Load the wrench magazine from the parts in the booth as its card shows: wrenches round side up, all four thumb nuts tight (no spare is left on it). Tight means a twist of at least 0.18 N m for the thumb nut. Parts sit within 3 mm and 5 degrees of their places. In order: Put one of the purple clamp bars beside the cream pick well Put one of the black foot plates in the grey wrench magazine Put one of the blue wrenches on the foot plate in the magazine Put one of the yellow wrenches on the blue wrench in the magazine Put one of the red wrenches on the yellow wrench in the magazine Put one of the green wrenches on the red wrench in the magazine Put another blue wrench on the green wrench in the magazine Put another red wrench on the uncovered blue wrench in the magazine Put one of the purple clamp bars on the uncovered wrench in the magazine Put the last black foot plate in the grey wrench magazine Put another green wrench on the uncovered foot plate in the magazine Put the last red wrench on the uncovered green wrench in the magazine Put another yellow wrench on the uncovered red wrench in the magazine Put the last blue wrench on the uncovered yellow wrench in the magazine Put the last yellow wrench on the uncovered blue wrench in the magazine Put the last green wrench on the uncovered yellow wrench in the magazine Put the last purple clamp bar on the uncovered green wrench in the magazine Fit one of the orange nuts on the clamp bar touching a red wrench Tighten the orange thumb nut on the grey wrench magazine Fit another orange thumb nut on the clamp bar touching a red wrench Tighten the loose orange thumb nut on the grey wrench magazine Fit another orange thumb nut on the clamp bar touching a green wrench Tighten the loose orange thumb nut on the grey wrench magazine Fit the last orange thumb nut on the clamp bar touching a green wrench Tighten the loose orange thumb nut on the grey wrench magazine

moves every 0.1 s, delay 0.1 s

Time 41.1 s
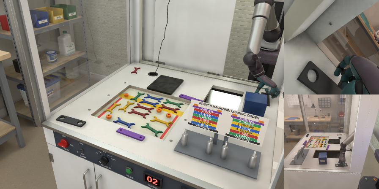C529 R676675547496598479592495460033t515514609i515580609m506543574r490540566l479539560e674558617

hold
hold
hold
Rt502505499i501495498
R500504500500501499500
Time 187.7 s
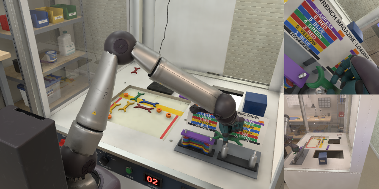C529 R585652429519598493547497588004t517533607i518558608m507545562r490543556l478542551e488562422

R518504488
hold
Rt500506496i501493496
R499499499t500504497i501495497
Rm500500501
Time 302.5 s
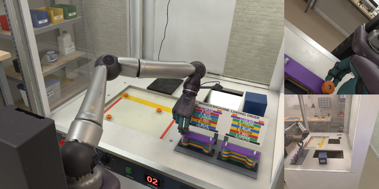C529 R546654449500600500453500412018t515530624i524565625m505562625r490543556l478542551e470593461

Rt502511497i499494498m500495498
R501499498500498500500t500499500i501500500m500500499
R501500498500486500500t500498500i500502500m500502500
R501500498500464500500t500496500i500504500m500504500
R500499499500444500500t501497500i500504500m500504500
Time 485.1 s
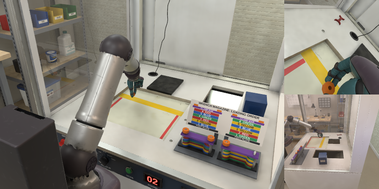C529 R493663535500600501517499599019t515529624i524563625m507562625r490543556l478542551e482564429

R530486441499505500500
R529485440499505500500
R530485439500505501500
R531485439500505501500
R531486438500504500500e502487448
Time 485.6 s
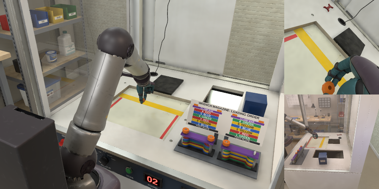C529 R504657512500600500523500597019t515529624i524563625m507563626r490543556l478542551e483556413

R530487438499504500500e498489449
R530487438499505500500e494490451
R531487439499505500500e490491455
R532486440500505500500e486493459
R533487441500505501500
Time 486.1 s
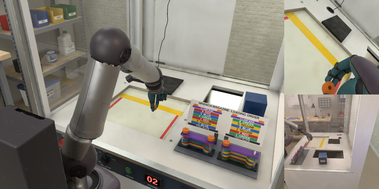C529 R517651485500600500530500595019t515529624i524563625m507563626r490543556l478542551e481551391

R535488442500505501500
R538490444499505501500
R544492448499505500500
R549495453500505500500
R554497457500505500500
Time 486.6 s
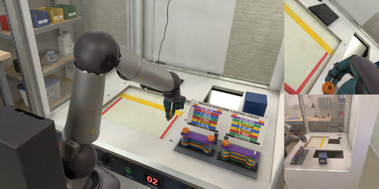C529 R533647461500600500537500593019t515529624i524563625m507563626r490543556l478542551e476549377

R557498460500505500500
R559499462500505500500
R559500464500505500500
R559501465499505500500
R558501466499505500500
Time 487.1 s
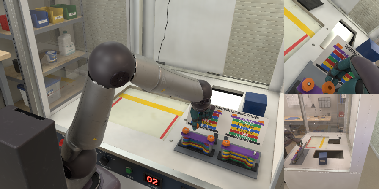C529 R557646443499600501544500590019t515529624i524563625m507563626r490543556l478542551e486554370

R558501466500505499500
R558501466500505499500
R558501466500505499500
R557500467500505500500e532524490
R555501469500505500500e532526491
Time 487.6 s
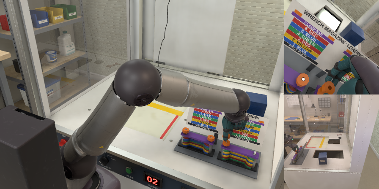C529 R583647428499600501550500586019t515529624i524563625m507563626r490543556l478542551e500562365

R548503473
R537505480500503499500
R524505487
R512503493
hold
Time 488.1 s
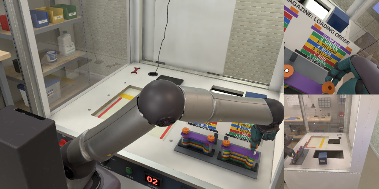C529 R603648418499600501555500584019t515529624i524563625m507563626r490543556l478542551e511572362

hold
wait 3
R498499500
R497499501
hold
hold
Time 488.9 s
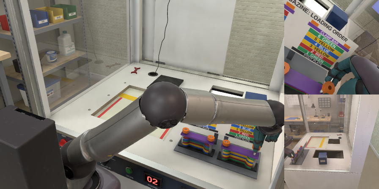C529 R604649417500600501555500583019t515529624i524563625m507563626r490543556l478542551e512572362

hold
R500500499
R500502498501500499500
R500504498
R499504499501500499500
R499504500
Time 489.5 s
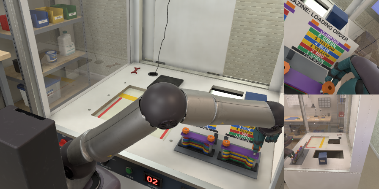C529 R604649417500600501555499583019t515529624i524563625m507563626r490543556l478542551e512573362

R499504501
R499503500
hold
hold
R499499500
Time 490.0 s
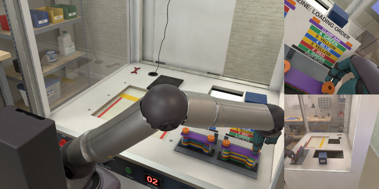C529 R604651417501600502555498583019t515529624i524563625m507563626r490543556l478542551e513573361

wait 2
R499501501499500500500
R499503502498500501500
R499504502
R499504501499505500500i498490497m499492497
R499503501499524500500
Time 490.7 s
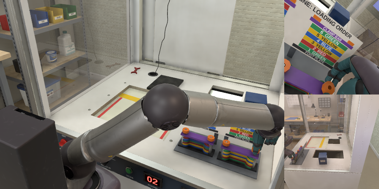C529 R604653417500600500555500583017t515530624i524563625m507561625r489543556l478542551e513574362

R499502501499544500500t502517495i499491497
R499501500500553500500m500493497
R499501500500553499500
R499501500500551499500
R499501500500550499500
